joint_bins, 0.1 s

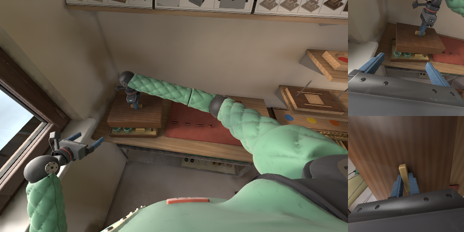R joints 54 14 -68 86 54 -98 -14, 773 85 191, 0 0 -100, 97 -24 0, 16. L joints -20 12 15 141 43 -67 -23, 532 297 286, 78 -37 -50, -43 -90 0, 110. Torso joints 913. Base. Head -13 52. Camera 135 -14 865, 59 -14 -79, -22 -97 0

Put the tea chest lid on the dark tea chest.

128 125 128 126 127 128 129 0 128 128 128 128 128 128 128 255 128 128 128 128 128 128
